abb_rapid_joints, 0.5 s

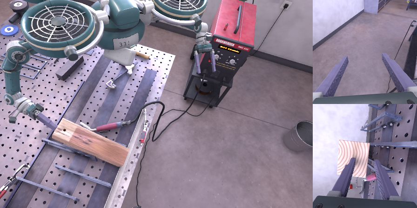R joints 16 87 -86 64 -136 -71 117, 282 -434 145, 81 50 -30, -22 -22 -95, 43. L joints -37 45 51 122 82 -54 160, 335 374 244, 83 -21 -51, -22 -97 4, 80. Torso joints 671. Camera 798 -281 1071, -40 32 -86, 46 88 11
T_ROB_R: MoveAbsJ [16.2,87.0,-86.1,64.2,-136.1,-71.3,117.3], vmax, fine, tool0;
T_ROB_R: g_MoveTo 43.2;
T_ROB_L: MoveAbsJ [-37.3,44.6,51.0,122.4,82.4,-54.3,159.8], vmax, fine, tool0;
T_ROB_L: g_MoveTo 80.0;
Set_torso [670.7];

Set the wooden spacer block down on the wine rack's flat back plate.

T_ROB_R: MoveAbsJ [14.9,73.5,-84.5,48.8,-130.7,-86.0,120.5], vmax, fine, tool0;
T_ROB_R: g_MoveTo 43.8;
T_ROB_L: MoveAbsJ [-37.0,45.2,51.2,121.7,82.7,-54.4,159.6], vmax, fine, tool0;
